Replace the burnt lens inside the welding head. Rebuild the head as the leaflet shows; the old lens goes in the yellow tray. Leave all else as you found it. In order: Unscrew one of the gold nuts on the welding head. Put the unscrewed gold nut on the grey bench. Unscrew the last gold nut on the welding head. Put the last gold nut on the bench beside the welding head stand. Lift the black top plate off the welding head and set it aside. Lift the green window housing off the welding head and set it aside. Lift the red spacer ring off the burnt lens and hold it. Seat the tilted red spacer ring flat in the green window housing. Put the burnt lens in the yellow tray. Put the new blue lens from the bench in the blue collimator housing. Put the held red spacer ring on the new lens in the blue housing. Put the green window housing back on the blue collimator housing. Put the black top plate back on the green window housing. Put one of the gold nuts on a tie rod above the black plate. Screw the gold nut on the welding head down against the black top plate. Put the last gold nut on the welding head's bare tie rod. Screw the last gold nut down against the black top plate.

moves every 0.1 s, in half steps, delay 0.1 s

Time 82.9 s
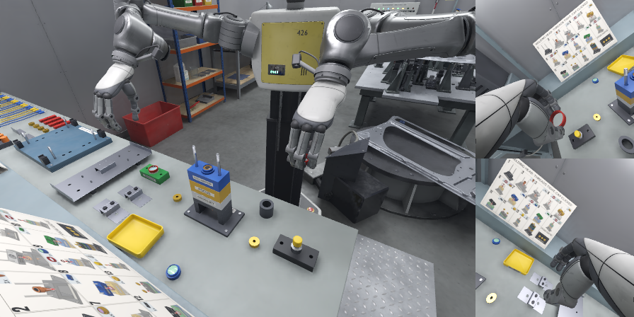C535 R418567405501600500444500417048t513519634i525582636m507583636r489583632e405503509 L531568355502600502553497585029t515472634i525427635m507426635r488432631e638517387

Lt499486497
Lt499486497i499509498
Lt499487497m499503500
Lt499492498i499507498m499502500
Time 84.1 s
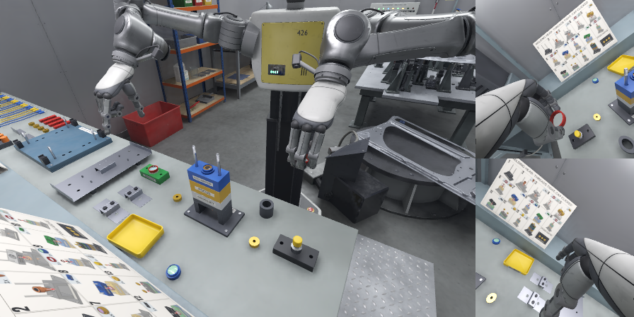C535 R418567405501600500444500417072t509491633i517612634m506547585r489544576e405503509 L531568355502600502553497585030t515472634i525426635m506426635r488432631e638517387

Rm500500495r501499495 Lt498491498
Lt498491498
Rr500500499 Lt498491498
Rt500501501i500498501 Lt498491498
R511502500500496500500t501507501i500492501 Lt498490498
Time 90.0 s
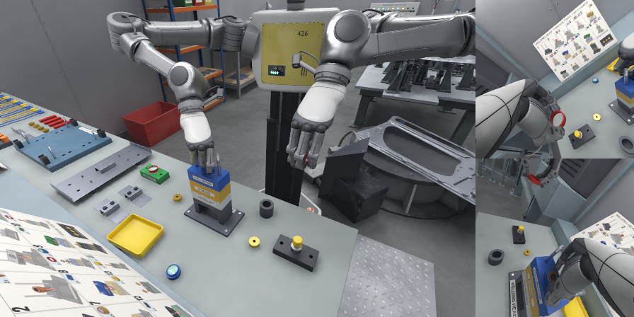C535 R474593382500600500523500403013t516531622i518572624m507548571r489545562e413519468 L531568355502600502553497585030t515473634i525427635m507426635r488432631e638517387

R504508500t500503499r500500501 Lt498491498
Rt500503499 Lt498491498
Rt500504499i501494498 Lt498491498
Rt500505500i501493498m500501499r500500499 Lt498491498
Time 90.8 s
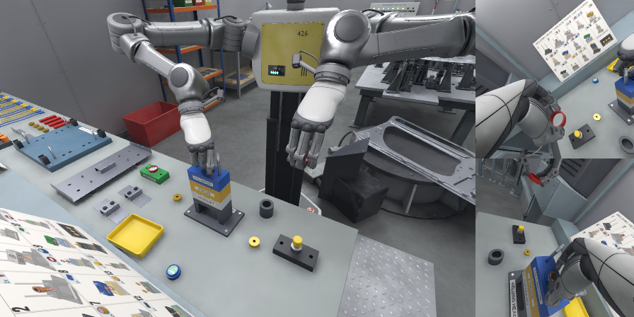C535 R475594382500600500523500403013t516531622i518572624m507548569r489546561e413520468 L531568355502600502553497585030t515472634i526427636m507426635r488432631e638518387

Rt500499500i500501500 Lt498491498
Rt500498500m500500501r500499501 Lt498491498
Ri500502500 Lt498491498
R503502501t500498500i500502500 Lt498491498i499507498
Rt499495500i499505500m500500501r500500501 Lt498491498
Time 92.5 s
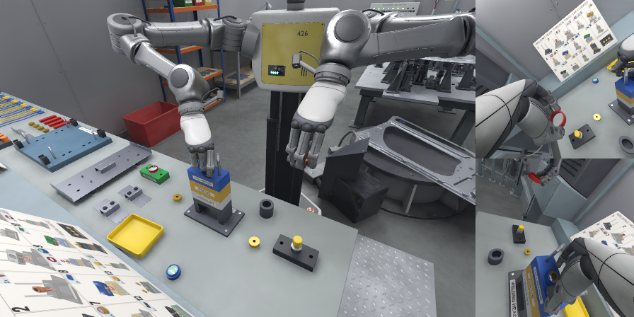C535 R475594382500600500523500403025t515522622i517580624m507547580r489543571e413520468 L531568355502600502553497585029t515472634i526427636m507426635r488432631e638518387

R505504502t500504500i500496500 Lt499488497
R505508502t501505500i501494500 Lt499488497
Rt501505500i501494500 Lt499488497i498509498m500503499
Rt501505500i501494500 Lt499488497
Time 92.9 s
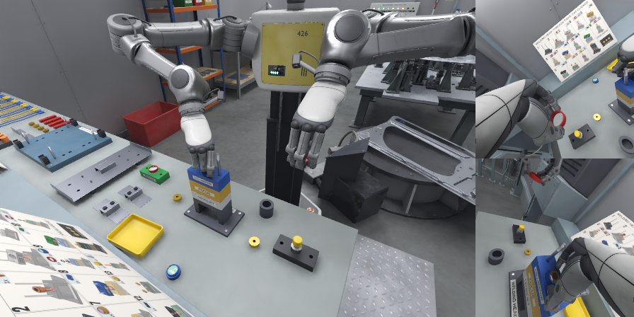C535 R475595382500600500523500403019t516526622i517575624m507547580r489543571e413521468 L531568355502600502553497585029t515472634i526427636m507426635r488432631e638518387

Rt501505500i500495500 Lt499487497
Rt500501499i500499499 Lt499487497
R503504503t500504499i500496498m500500499r500500499 Lt499487497i499510497
Rt500504499i501495498m500500497r500500497 Lt499487497
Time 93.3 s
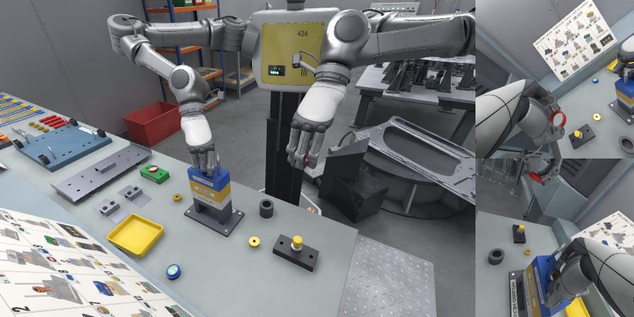C535 R475595382500600499523500403016t516528622i518573623m507547580r489543571e413521468 L531568355502600502553497585029t515472634i525426636m507426635r488432631e638518387

Rt500505499m500500496 Lt499487497
Rt500505499r500500497 Lt499487497
Rt500504499m500500497r500501497 Lt499487497
Rt500504499 Lt499487497
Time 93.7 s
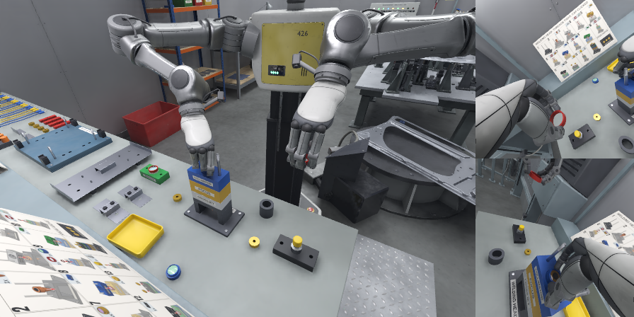C535 R475595382500600499523499403015t516529622i518573623m507547575r489544567e413521468 L531568355502600502553497585029t515472634i525427635m507426635r488432631e638518387

R503502501 Lt499487497
R503500501 Lt499487497
R503498501 Lt499487497
R505494502 Lt499487497
R505492502t500506499i501494498m500500498r500501498 Lt499487497
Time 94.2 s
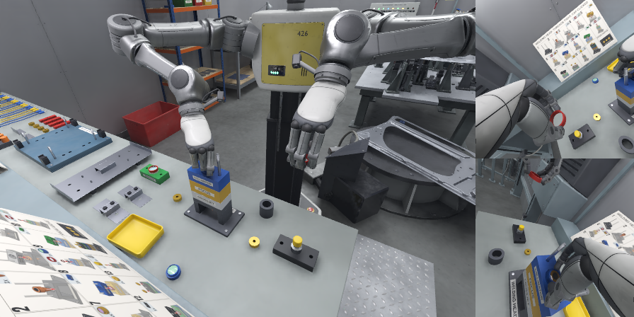C535 R475594382500600500523500403015t516528622i518572624m507547574r489544566e413520468 L531568355502600502553497585029t515472634i525427635m507426635r488432631e638518387

R503492501t500507499i501493498m500501497 Lt499487497
R503494501t500505499i501495498m500500497r500501497 Lt499487497
Rt500504499m500501498 Lt499487497
Rt500504499r500500499 Lt499487497
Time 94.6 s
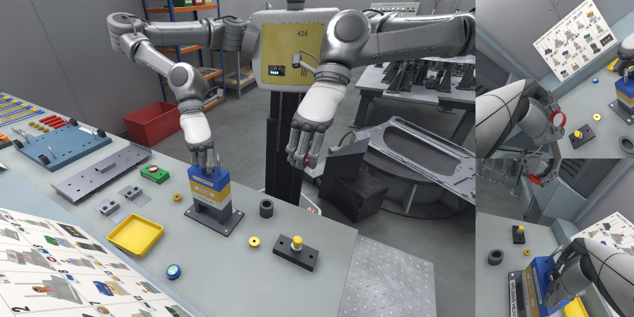C535 R475593382500600500523500403015t516529622i518572624m507547571r489546563e413520468 L531568355502600502553497585029t515472634i525427635m507426635r488432631e638517387

Rt500504499i500496499 Lt499487497
Rt500504499m500500501r500500501 Lt499487497
R505498502 Lt499487497
R505494502 Lt499487497
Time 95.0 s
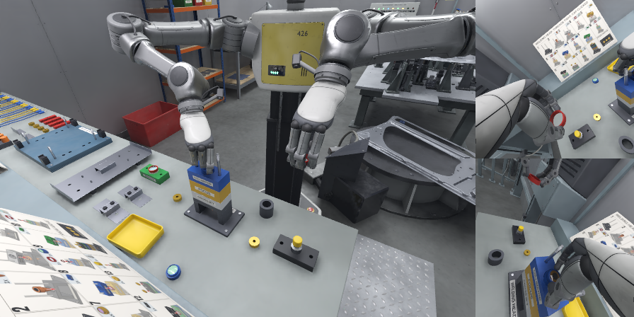C535 R475593382500600500523500403016t516528622i518572624m507548571r489546563e413519468 L531568355502600502553497585029t515472634i525427635m507426635r488432631e638518387

R503480503 Lt499487497
R503464503 Lt499487497
R505446502502502499500 Lt499487497
R504434500 Lt499487497
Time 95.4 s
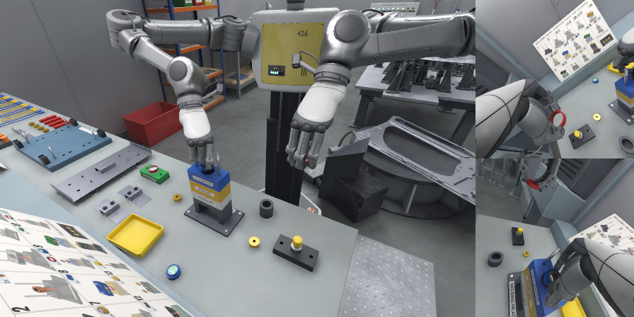C535 R475587382500600500522500403016t516528622i518572624m507548571r489546563e413515469 L531568355502600502553497585029t515472634i525427635m507426635r488432631e638518387

R495434498500498500500i501495498e494452528 Lt499487497
R481442495t500504499e492456534 Lt499487497i499509498
R458460487500496500500t500504499i501496499 Lt499487497
R434480477500492500500t500504499 Lt499487497
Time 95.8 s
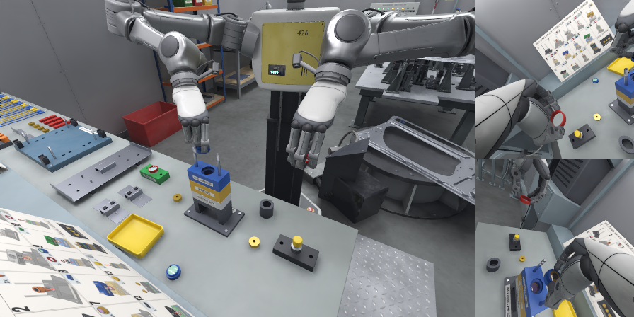C535 R471573381501600500523499403016t516528622i518572624m507548571r489546563e413506473 L531568355502600502553497585029t515472634i526427635m507426635r488432631e638517387

R418492469500490500500t500504499 Lt499487497
R408498467500490500500t500505498i501494498m500500499r500500499 Lt499487497
R409504468501490502500t500506498m500500498r500500498 Lt499487497
R414512471501488502500t500507498i501493497r500501498 Lt499487497
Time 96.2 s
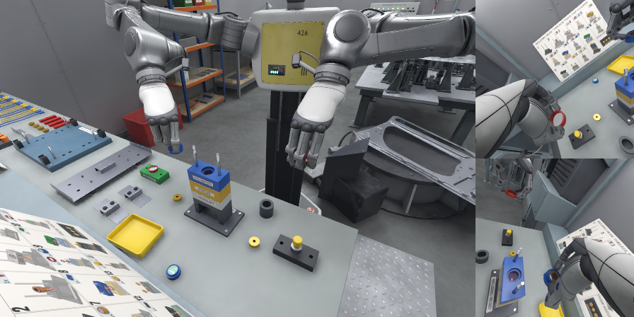C535 R452572374501600500531500405016t516528622i518572624m507548571r489546563e412505476 L531568355502600502553497585029t515472634i526427635m507426635r488432631e638517387

R424530473498488501500t500508498i501492497m500500498r500501498 Lt499487497
R434552477498490501500t500509498i501491497 Lt499487497
R445572482499490503500t500509498e498550479 Lt499487497
R455586484501488502500t500509498e502554478 Lt499487497
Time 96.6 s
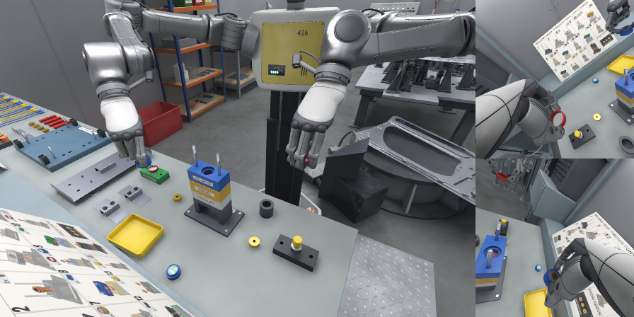C535 R435580368501600500539500408016t516528622i518572624m507548568r489547561e412511473 L531568355502600502553497585029t515472634i526426636m507426635r488432631e638517387

R462592487499490503500t500509497i501491496e501566476 Lt499487497
R465594489499490503500t500509497e503572477 Lt499487497
R469596493498492501500t500509497e505576476 Lt499487497
R476598495500494500500t500509498m500501499e510578476 Lt499487497
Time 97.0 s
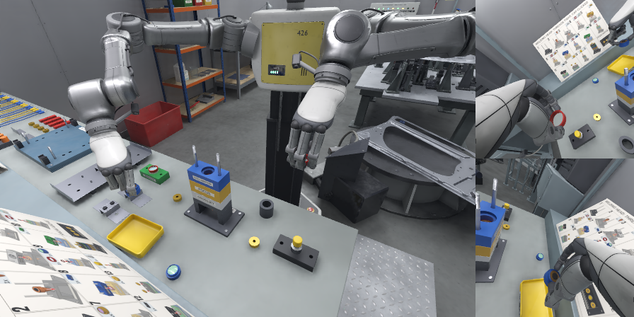C535 R426601364501600500546500411016t516528622i518572624m507548568r489547561e413524467 L531568355502600502553497585029t515472634i526426636m507426635r488432631e638517387

R481596495499494503500t500509498e513580475 Lt499487497
R483590496499494503500t500509498 Lt499487497
R488574498t500509497 Lt500487497
R494550500498498501500t500509497 Lt500487497
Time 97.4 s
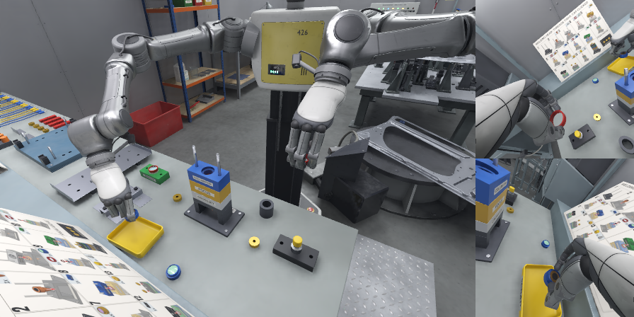C535 R420621363501600501550500414016t516528623i518572624m507549567r489547561e416538463 L531568355502600502553497585029t515472634i526426636m507426635r488432631e638517387

R498526501498498501500t500509497 Lt500487497
Rt500508498i501492498 Lt500487497
Rt500505499i501495499 Lt500487497
Rt500504499i501496499m500499502r500499501 Lt500487497
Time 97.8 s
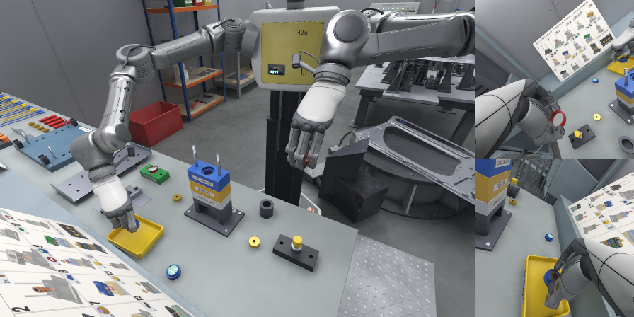C535 R419627362501600500551499414016t516528622i518572624m507549567r489547561e417542462 L531568355502600502553497585029t515472634i526426636m507426635r488432631e638517387

Rt500504499i501496498m500499503r500499502 Lt500487497
Rt500504499 Lt500487497
Rt499504499 Lt500487497
R503496503t499504499m500500501r500500501 Lt500487497
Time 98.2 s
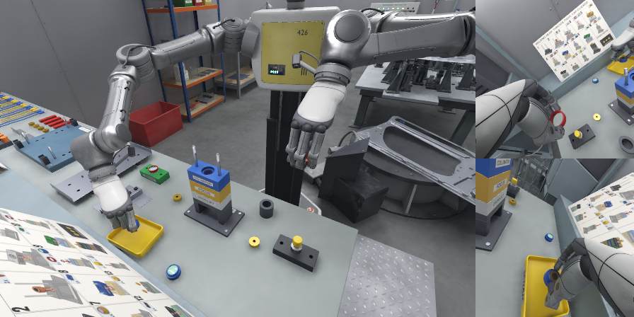C535 R419626362501600500551499414016t516528622i518572624m507548570r489546562e417541462 L531568355502600502553497585029t515472634i526426636m507426635r488432631e638517387

Rt499504499 Lt500487497
Rt499504499 Lt500487497
Rt499504499 Lt500487497
Rt499504499 Lt500487497
R505502502t499504499 Lt500487497
R506514500t499504499 Lt500487497
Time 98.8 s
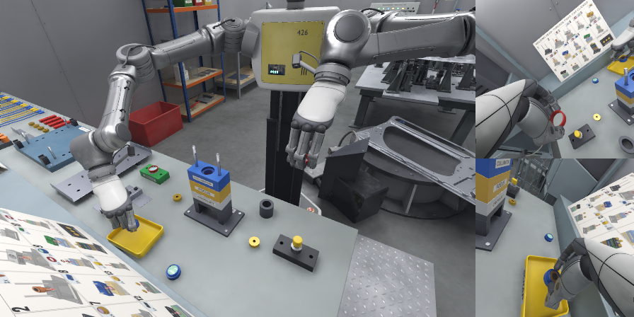C535 R419626362501600500551499414016t516528623i518572624m507548571r489546563e417541462 L531568355502600502553497585029t515472634i526426636m507426635r488432631e638517387

R506528498t499504499 Lt500487497
R506540500t499504499 Lt500487497
R507544501t499504499 Lt500487497
R505532502t499504499 Lt500487497
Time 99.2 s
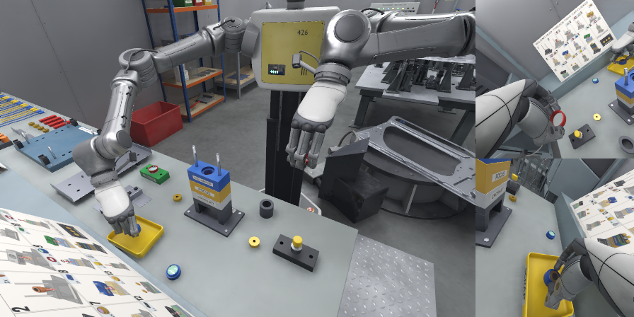C535 R420633362501600500551500414016t516528623i518572624m507548571r489546563e419548460 L531568355502600502553497585029t515472634i526426636m507426635r488432631e638517387

R504518505t499504499e511522489 Lt500487497
R503504503t499504499 Lt500487497
Rt499504499 Lt500487497
Rt499505499 Lt500487497
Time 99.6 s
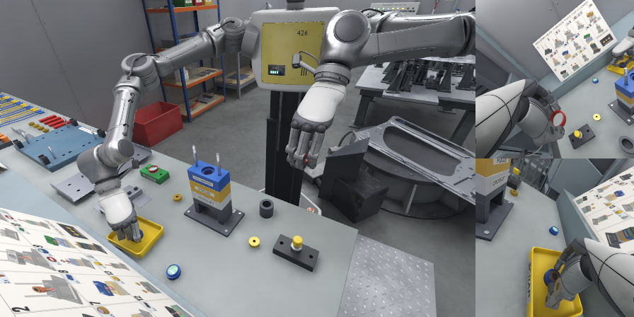C535 R420637361501600500551499414016t516528622i518572623m507548571r489546563e420548459 L531568356502600502553497585029t515472634i526426636m507426635r488432631e638517387

Rt499505499 Lt500487497
Rt499503499i500497499 Lt500487497
Rt500501500i500499500 Lt500487497
Rt500499500i500501500 Lt500487497
Lt500487497
Rt500498500i500502500 Lt500487497
Lt500487497
Rt499496500i499504500 Lt500487497
Rt499494500i499507500m500499503r500499503 Lt500487497
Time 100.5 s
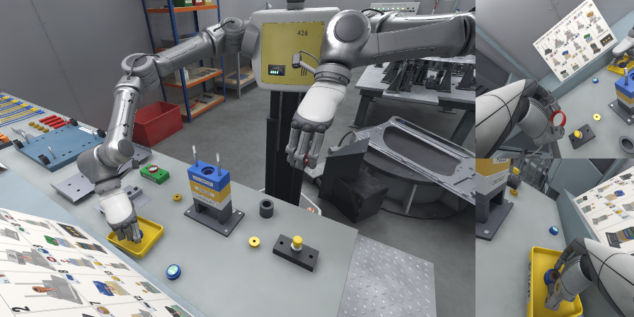C535 R419637361501600500551499414019t516526622i518574624m507548571r489546563e420548459 L531568355502600502553497585029t515472634i526426636m507426635r488432631e638517387

Rt499494500i499507500m500499506r500499505 Lt500487497
Rm500500506r500499505 Lt500487497
Rm500500505r500499504 Lt500487497
Rm500500503r500499503 Lt500487497
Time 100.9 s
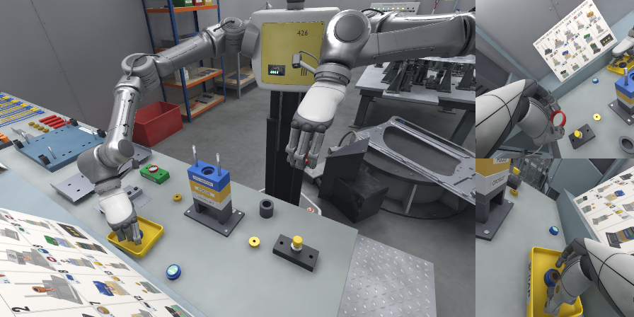C535 R420637361501600500551499414028t515520622i517581624m507547577r489544568e420548459 L531568355502600502553497585029t515472634i526426636m507426635r488432631e638517387

R505496502m500500502 Lt500487497
R505486502 Lt500487497i498510498
R507472501m500500501r500500501 Lt501487497
R511452500 Lt501487497
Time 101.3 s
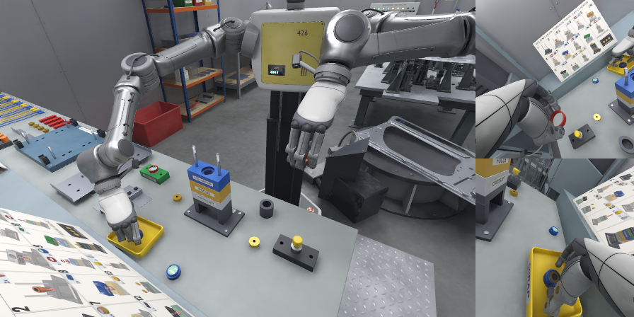C535 R420635361501600500551499414029t515520622i517582624m507547580r489543571e419547459 L531568355502600502553497585029t515472634i525426636m507426635r488432631e638517387

R518436492 Lt501487497
R534432477501504502500 Lt501487497
R551442462501506502500e517470473 Lt501487497
R569458448500508500500e531480455 Lt501487497
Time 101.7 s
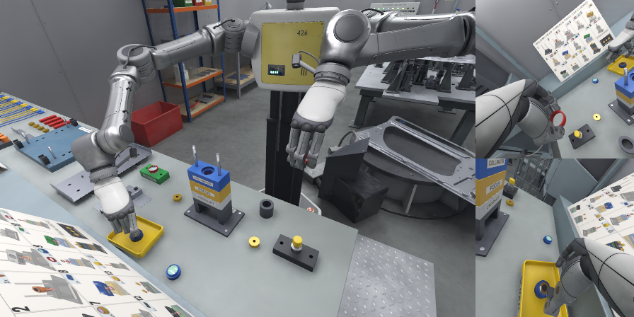C535 R424622358500600500549500413029t515520622i517582624m507547580r489543571e419538457 L531567356502600502553497585029t515472634i525426636m507426635r488432631e638517387

R579476439500508500500e542496446 Lt501487497
R584496437500508500500e552512442 Lt501487497
R581514440500508500500e558526441 Lt501487497
R573532446498508501500 Lt500487497i499510497
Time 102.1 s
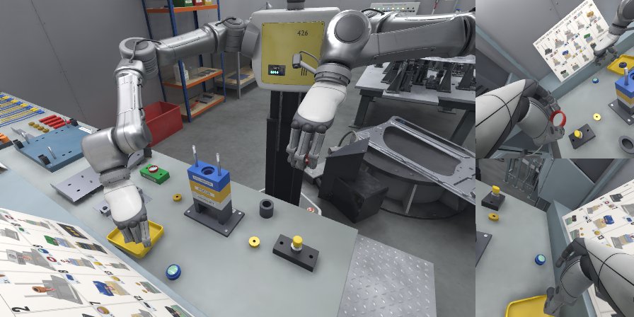C535 R440619344501600501544500410029t515520622i517582624m507547580r489543571e430537444 L531568355502600502553497585029t515472634i525426636m507426635r488432631e638517387

R562542455498506501500 Lt500487497
R546540470 Lt500487497
R531528485498502501500 Lt500487497
R514514497 Lt501487497
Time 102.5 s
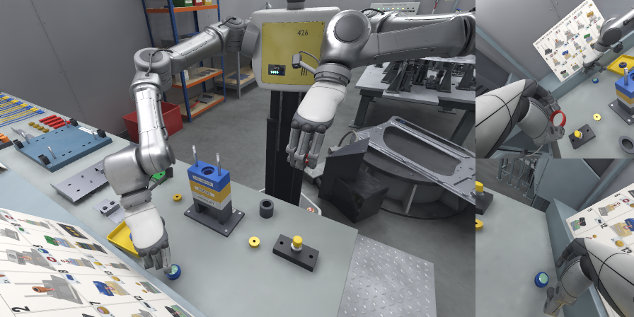C535 R452627334501600501541500409029t515520622i517582624m507547580r489543571e441544437 L531568355502600502553497585029t515472634i525427635m507426635r488432631e638517387

Lt501487497
R504500505 Lt501487497
Lt501487497
R504502505 Lt501487497
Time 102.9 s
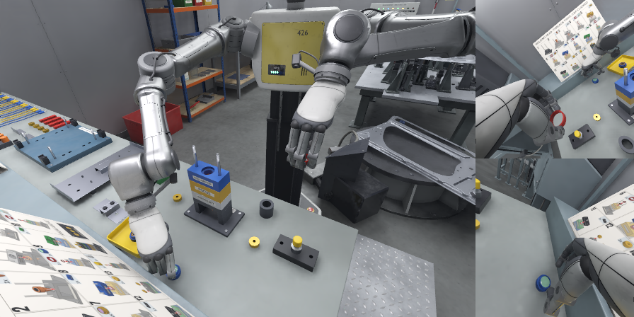C535 R452628334501600500541500409029t515520622i517582624m507547580r489543571e441544436 L531568356502600502553497585029t515472634i525427635m507426635r488432631e638517387

R505514507 Lt501487497
R506526508 Lt501487497
R504536509 Lt501487497
R506540508 Lt501487497
